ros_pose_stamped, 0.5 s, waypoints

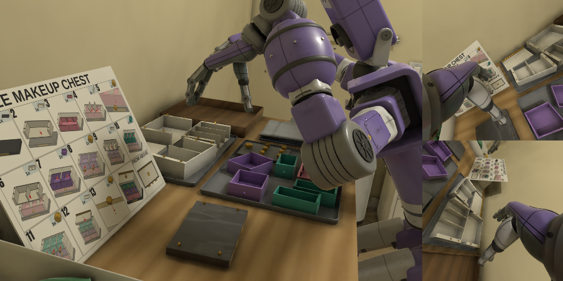R 535 -93 229, 52 -8 -85, 34 93 12, 96, tips 15 -12 123, 21 106 124, 4 106 125, -13 107 122. L 433 346 225, 0 0 -100, -100 0 0, 96, tips 15 12 123, 21 -106 124, 4 -106 125, -13 -107 122. Base. Camera 227 1175 426, 24 -92 -32, -96 -28 9
right_pose: {position: {x: 0.5348, y: -0.0929, z: 0.2293}, orientation: {x: 0.181, y: 0.944, z: 0.009, w: 0.276}}
right_gripper: {position: 0.0960}
right_thumb: {thumb_x: 0.0150, thumb_y: -0.0120, thumb_z: 0.1231}
right_index: {index_x: 0.0211, index_y: 0.1057, index_z: 0.1242}
right_middle: {middle_x: 0.0040, middle_y: 0.1063, middle_z: 0.1253}
right_ring: {ring_x: -0.0125, ring_y: 0.1068, ring_z: 0.1216}
left_pose: {position: {x: 0.4327, y: 0.3457, z: 0.2252}, orientation: {x: 0.707, y: -0.707, z: 0.000, w: 0.000}}
left_gripper: {position: 0.0960}
left_thumb: {thumb_x: 0.0150, thumb_y: 0.0120, thumb_z: 0.1231}
left_index: {index_x: 0.0211, index_y: -0.1057, index_z: 0.1242}
left_middle: {middle_x: 0.0040, middle_y: -0.1062, middle_z: 0.1253}
left_ring: {ring_x: -0.0125, ring_y: -0.1069, ring_z: 0.1215}
base: {forward: 0.0000, left: 0.0000, turn_left: 0.000}

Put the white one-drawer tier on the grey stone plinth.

right_pose: {position: {x: 0.5017, y: -0.0976, z: 0.2072}, orientation: {x: 0.175, y: 0.969, z: -0.031, w: 0.171}}
right_thumb: {thumb_x: 0.0149, thumb_y: -0.0119, thumb_z: 0.1231}
right_index: {index_x: 0.0211, index_y: 0.1056, index_z: 0.1243}
right_middle: {middle_x: 0.0039, middle_y: 0.1062, middle_z: 0.1253}
right_ring: {ring_x: -0.0126, ring_y: 0.1067, ring_z: 0.1216}
left_pose: {position: {x: 0.4326, y: 0.3456, z: 0.2252}, orientation: {x: 0.707, y: -0.707, z: 0.000, w: 0.000}}
